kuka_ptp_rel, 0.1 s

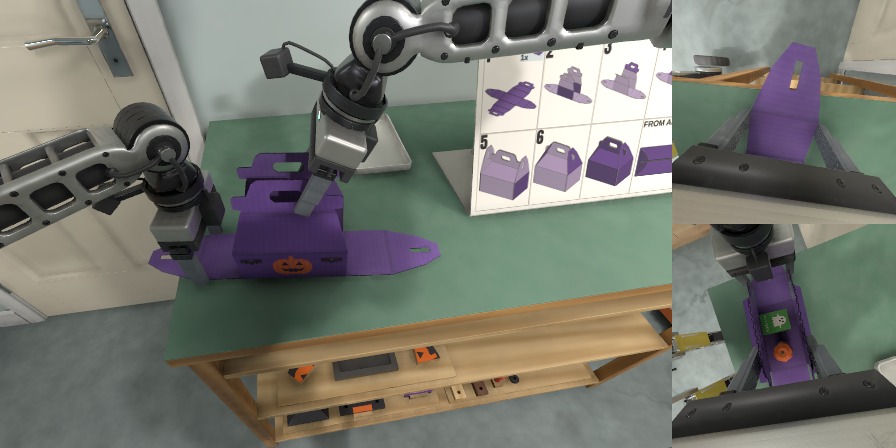R joints 108 34 -109 105 -72 54 -16, 445 -34 134, 10 41 -91, 99 -16 3, 59. L joints 68 32 -76 94 -109 93 140, 461 128 12, 0 0 -100, 99 -16 0, 89. Torso joints 373. Base. Head -10 48. Camera 117 -14 424, 66 -12 -74, -18 -98 0

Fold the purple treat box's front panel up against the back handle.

R: PTP_REL {A1 0.01, A2 0.07, A3 0.09, A4 0.30, A5 0.38, A6 0.21, A7 0.35}
R: GRIP(53.6)
L: GRIP(80.0)
